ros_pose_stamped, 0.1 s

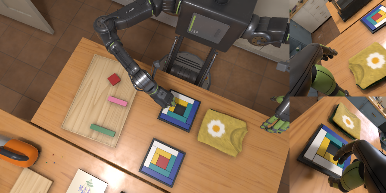R 439 -47 73, 1 5 -100, 5 100 5, 37, tips 15 21 124, 24 73 126, 6 73 125, -10 40 65, -21 39 59. L 384 329 291, 0 0 -100, -100 0 0, 96, tips 15 12 123, 21 -106 124, 4 -106 125, -13 -107 122, -28 -104 102. Base. Camera 692 -32 1014, -24 -12 -96, -41 91 -1
right_pose: {position: {x: 0.4391, y: -0.0469, z: 0.0728}, orientation: {x: 0.027, y: 0.999, z: 0.024, w: 0.003}}
right_gripper: {position: 0.0373}
right_thumb: {thumb_x: 0.0152, thumb_y: 0.0208, thumb_z: 0.1244}
right_index: {index_x: 0.0240, index_y: 0.0731, index_z: 0.1256}
right_middle: {middle_x: 0.0063, middle_y: 0.0730, middle_z: 0.1254}
right_ring: {ring_x: -0.0097, ring_y: 0.0400, ring_z: 0.0651}
right_little: {little_x: -0.0213, little_y: 0.0391, little_z: 0.0593}
left_pose: {position: {x: 0.3838, y: 0.3290, z: 0.2915}, orientation: {x: 0.707, y: -0.707, z: 0.000, w: 0.001}}
left_gripper: {position: 0.0960}
left_thumb: {thumb_x: 0.0150, thumb_y: 0.0120, thumb_z: 0.1231}
left_index: {index_x: 0.0211, index_y: -0.1056, index_z: 0.1242}
left_middle: {middle_x: 0.0040, middle_y: -0.1062, middle_z: 0.1253}
left_ring: {ring_x: -0.0126, ring_y: -0.1069, ring_z: 0.1215}
left_little: {little_x: -0.0281, little_y: -0.1044, little_z: 0.1022}
base: {forward: 0.0000, left: 0.0000, turn_left: 0.000}

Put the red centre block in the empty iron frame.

right_pose: {position: {x: 0.4384, y: -0.0862, z: 0.0752}, orientation: {x: 0.057, y: 0.998, z: 0.024, w: 0.004}}
right_gripper: {position: 0.0413}
right_thumb: {thumb_x: 0.0153, thumb_y: 0.0190, thumb_z: 0.1243}
right_index: {index_x: 0.0240, index_y: 0.0752, index_z: 0.1256}
right_middle: {middle_x: 0.0063, middle_y: 0.0756, middle_z: 0.1255}
right_ring: {ring_x: -0.0098, ring_y: 0.0400, ring_z: 0.0662}
right_little: {little_x: -0.0213, little_y: 0.0390, little_z: 0.0595}
left_pose: {position: {x: 0.3840, y: 0.3288, z: 0.2913}, orientation: {x: 0.707, y: -0.707, z: 0.000, w: 0.000}}
